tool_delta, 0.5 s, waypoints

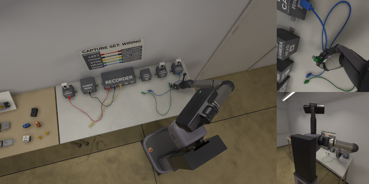R 309 1446 654, -92 32 24, 33 94 -1, 8, tips 13 29 104, 20 49 106, 5 50 105, -8 36 47. Base. Camera 1514, 1 93 38, 100 -1 0

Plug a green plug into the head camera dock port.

R524504542527490500492t501511496i499493498m500495498r500500500 B500500500
